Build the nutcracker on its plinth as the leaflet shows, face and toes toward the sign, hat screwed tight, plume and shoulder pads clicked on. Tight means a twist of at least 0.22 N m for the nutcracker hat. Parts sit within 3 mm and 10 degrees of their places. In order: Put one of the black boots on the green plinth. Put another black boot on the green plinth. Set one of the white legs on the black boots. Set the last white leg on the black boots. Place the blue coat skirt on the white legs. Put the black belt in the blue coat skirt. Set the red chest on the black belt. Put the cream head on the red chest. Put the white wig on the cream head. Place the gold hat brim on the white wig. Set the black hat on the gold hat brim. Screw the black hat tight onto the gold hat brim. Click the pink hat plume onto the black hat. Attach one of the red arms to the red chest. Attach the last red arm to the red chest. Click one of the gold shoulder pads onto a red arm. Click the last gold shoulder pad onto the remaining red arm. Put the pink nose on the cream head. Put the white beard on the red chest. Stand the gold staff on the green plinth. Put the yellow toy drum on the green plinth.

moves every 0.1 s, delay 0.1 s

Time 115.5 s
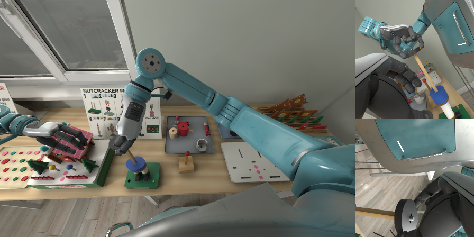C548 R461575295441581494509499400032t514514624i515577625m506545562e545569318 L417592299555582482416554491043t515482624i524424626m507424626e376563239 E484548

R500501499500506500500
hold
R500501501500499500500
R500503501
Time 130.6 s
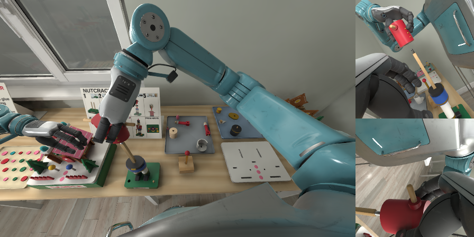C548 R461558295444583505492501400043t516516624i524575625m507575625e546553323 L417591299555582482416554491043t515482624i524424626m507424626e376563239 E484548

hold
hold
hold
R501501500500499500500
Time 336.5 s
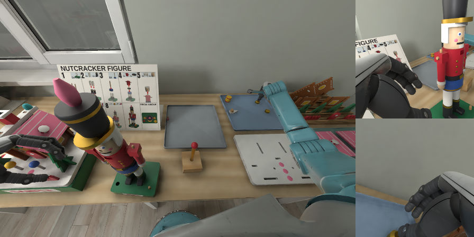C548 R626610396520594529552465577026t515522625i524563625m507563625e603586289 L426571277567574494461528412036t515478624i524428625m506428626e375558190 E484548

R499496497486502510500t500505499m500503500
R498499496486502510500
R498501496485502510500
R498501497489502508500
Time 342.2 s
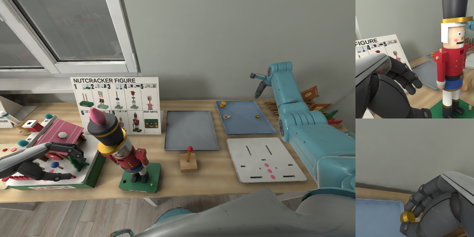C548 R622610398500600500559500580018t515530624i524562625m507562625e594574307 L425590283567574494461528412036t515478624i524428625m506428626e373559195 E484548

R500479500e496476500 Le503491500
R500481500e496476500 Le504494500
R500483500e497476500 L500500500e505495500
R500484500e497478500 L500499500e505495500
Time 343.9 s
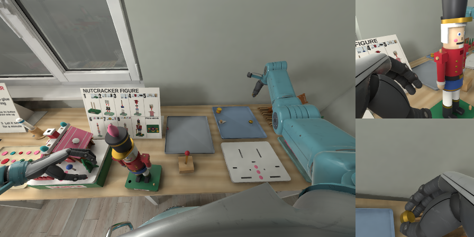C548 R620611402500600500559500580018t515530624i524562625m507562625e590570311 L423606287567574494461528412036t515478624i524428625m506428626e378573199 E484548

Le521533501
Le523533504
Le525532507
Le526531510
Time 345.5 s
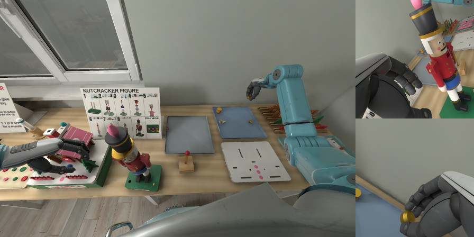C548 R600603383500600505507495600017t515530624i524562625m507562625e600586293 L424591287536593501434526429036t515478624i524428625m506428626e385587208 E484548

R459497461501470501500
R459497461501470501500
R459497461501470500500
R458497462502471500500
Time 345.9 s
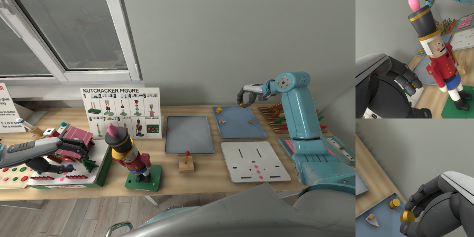C548 R583601367498600507464493593017t515530624i524562625m507562625e604592282 L424591287535593502434527430036t515478624i524428625m506428626e384586208 E484548

R458497462501471501500
R459496462501470501500e498506491
R459495463501470500500
R458495464501470500500
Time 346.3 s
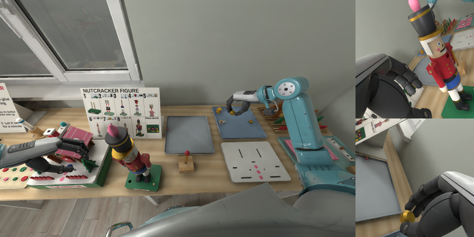C548 R565600350495599509429490569017t515530624i524562625m507562625e605594276 L424591287536593502434527430036t515478624i524428625m506428626e385587208 E484548

R457495465501470500500
R457495466501470501500
R457494466502470501500e491502511
R456492466502470500500e487502516
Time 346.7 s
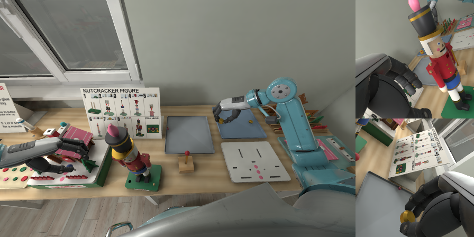C548 R547598335492599509406490532017t515530624i524562625m507562625e604595277 L424591287536593502434527430036t515478624i524428625m506428626e385587208 E484548

R455491467501471500500e483500522 L500500500500501500500
R454490468501471500500e486494526
R454490469501470500500e485491530
R454490470502470501500e476492532
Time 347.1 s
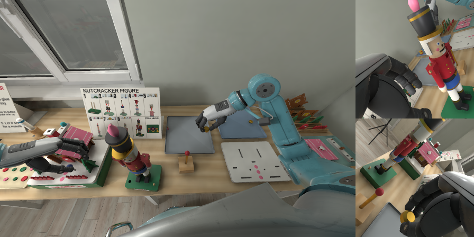C548 R527594321490599508401490490017t515530624i524562625m507562625e598594285 L424591287536593502433527431036t515478624i524428625m506428626e384587208 E484548

R453489472502470501500e471490535
R452489473501470500500e462489535
R452489473501471500500e456487534
R452489473502471500500e453485531
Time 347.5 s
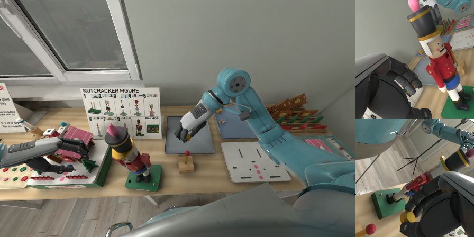C548 R507590308487599505415492448017t515530624i524562625m507562625e585590300 L424591287535593502433527431036t515478624i524428625m506428626e384587208 E484548

R452489473502471501500e451481529
R452490474502471501500e448479524
R454494476502472500500
R457498480501475500500e449482509
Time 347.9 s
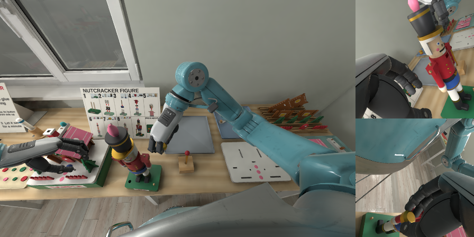C548 R487585297486599503445494417017t515530624i524562625m507562625e564582312 L424591287536593501433527431036t515478624i524428625m506428626e384586208 E484548

R466505488501481500500e467483507
R478510497501488501500e483486506
R490508501e494493503
R497502501500499501500
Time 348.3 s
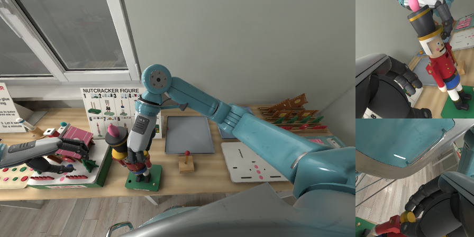C548 R475588292486599500467496406017t515530624i524562625m507562625e548575316 L424591287536593502433527431036t515478624i524428625m506428626e385586208 E484548

hold
R500500500
hold
R500502501
R500504501t502512497m499493497e504497502
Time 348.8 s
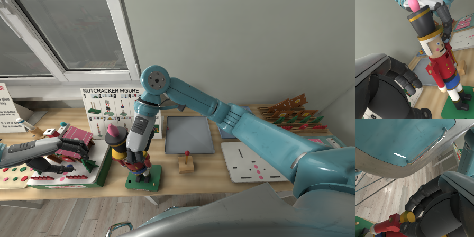C548 R474588293485599500467495406017t515530624i524562625m507562625e548575316 L424591287536593502433527431036t515478624i524428625m506428626e384586208 E484548

R500504501499500500500e506495504
R500503501e505495503
R500503501e503498502
R500502501
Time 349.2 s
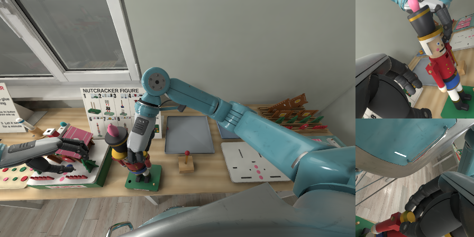C548 R474589293485599499467494406017t516529624i524562625m506562625e550573317 L424591287536593502433527431036t515478624i524428625m506428626e384586208 E484548

R500501500
R499500499
R499501498
R500501498t500513496
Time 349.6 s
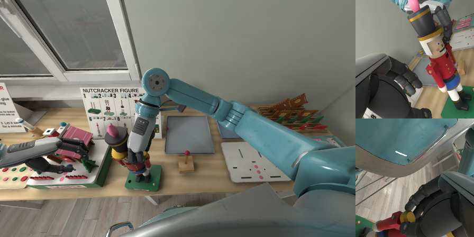C548 R474590293485599499467495406017t516529624i524562625m506562625e550573317 L424591287536593502433527431036t515478624i524428625m506428626e384586208 E484548

R501501499
R501500501
R500500502
hold
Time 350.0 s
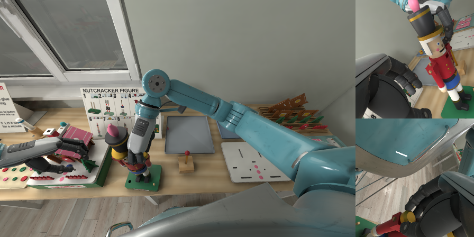C548 R474590292485599499467494406017t515530624i524562625m506562625e550573317 L424591287536593502433527431036t515478624i524428625m506428626e384586208 E484548

R499501500
R500502499
R500502499
R500501500
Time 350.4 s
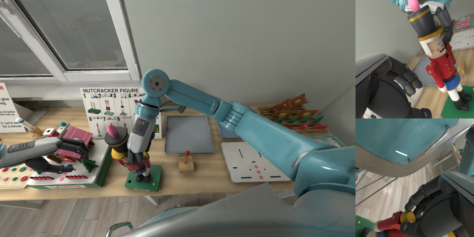C548 R474590293485599499467494406017t515530624i524562625m506562625e550573317 L424591287536593502433527431036t515478624i524428625m506428626e384586208 E484548

hold
hold
R500501500
R500503500
R500503500
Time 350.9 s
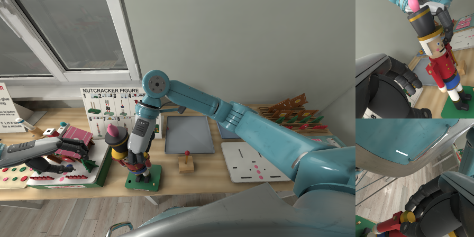C548 R474591293485599499467494406017t515530624i524562625m506562625e550573317 L424591287536593502433527431036t515478624i524428625m506428626e384586208 E484548

R500503500
R500503500
R500503501500500499500
R500503501
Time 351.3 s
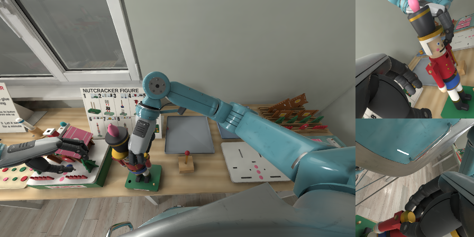C548 R474592293485599499467494406017t515530624i524562625m506562625e550574316 L424591287536593502433527431036t515478624i524428625m506428626e384586208 E484548

hold
R500501500
hold
hold
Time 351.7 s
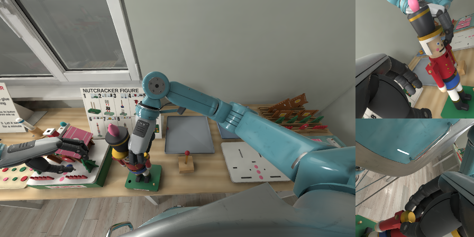C548 R474592293486599499467495406017t515530624i524562625m506562625e550574317 L424591287536593502433527431036t515478624i524428625m506428626e384586208 E484548

hold
R500500500
Rt499509498i499496499m500496498
R500499500t499507498i499497499
R500498500t499506499m501497499
R500497500t500505499i499498500m500498499
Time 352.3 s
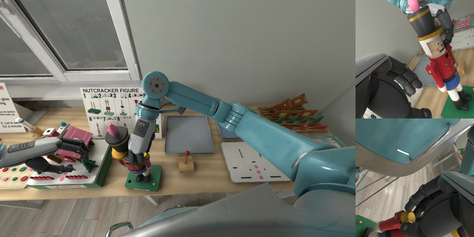C548 R474592293486599499467495406017t515529624i524562625m506562625e550574317 L424591287536593502433527431036t515478624i524428625m506428626e384586208 E484548

R500497500t500504499m500498499
R500496500t500504499
R500496500t500503499
R500496500
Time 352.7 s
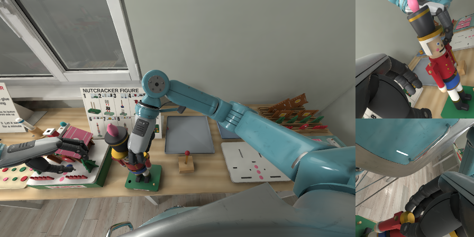C548 R474591293486599499467495406018t514529624i524562626m506563625e550573317 L424591287536593502433527431036t515478624i524428625m506428626e384586208 E484548

R500496500t501502500
R500496500m500500501
R500497500
R500498500t500502501i501499500m500499501
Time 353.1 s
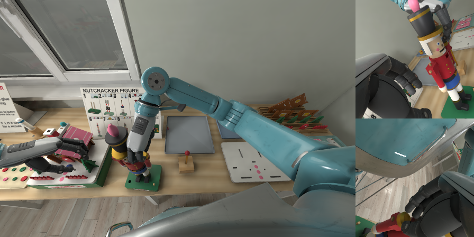C548 R474589293486599500467495406013t515532624i523560625m506561624e549572317 L424591287536593502433527431036t515478624i524428625m506428626e384586208 E484548

Rt501501500i500499500m500499500
Rm500499500
hold
R502499499 L500502500
R510492496500502500500t500500501i501500500 L500515501
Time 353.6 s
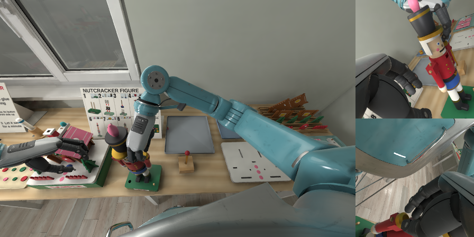C548 R474588293486599499467495406011t516534624i523559625m506560625e549572317 L424591287536593502433527431036t515478624i524428625m506428626e384586208 E484548

R521487495500507500500t499496501i501505500m500504500 L500529501
R532491503499515501500t500492500i500508500m500508500 L500535499
R539500512498522501500t500493500 L500531499
R542507520498527500500 L500519500499499500500
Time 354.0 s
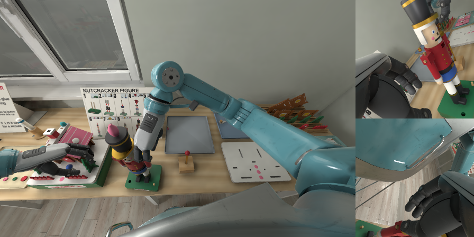C548 R482585292485599501457494410018t515531625i524563625m506563625e559572318 L424601287536593502433527431036t515478624i524428625m506428626e388590205 E484548

R542511524497529500500 L500507500
R542514525497530501500 L500501499500500500500
R543515525498529501500
R543514526498529500500
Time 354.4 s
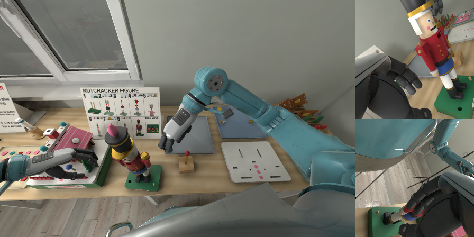C548 R498588301485599503427491432026t515526624i523567625m506568625e587575310 L424606287536593501434527430036t515478624i524428625m506428626e389591204 E484548

R542514527498529500500
R541516527498530500500
R542516527498530500500
R542516526498529500500
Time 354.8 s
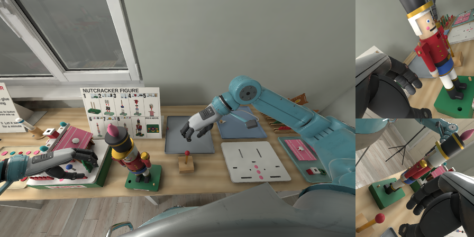C548 R518595314487599507404489476026t515526624i523567625m506568625e611570295 L424606287536593501434527430036t515478624i524428625m506428626e389591204 E484548

R542516526498529501500
R542515526498529501500
R542515526498530500500
R542516527498530500500
